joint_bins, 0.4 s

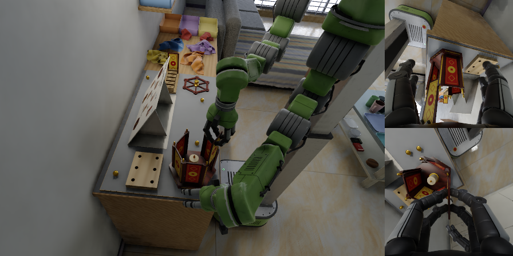R joints -59 28 58 26 124 145 32, 358 276 1101, -2 2 -100, -86 51 3, 0, tips 18 -6 145, 18 7 146, -18 6 146, -18 -6 145. L joints 53 -10 80 28 137 158 -100, 383 436 1005, 11 -48 -87, 97 23 0, 126, tips 18 74 147, 18 -74 147, -18 -74 147, -18 74 147. Torso joints 815. Base. Camera 475 736 1645, -4 -68 -74, -100 -3 8

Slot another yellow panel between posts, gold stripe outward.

128 126 123 133 131 124 132 0 128 128 128 128 128 128 128 128 128 128 128 128 128 128 128 128 128 128 128 255 128 128 128 128 128 128 128 128 128 128 128 128 128 128 128 128
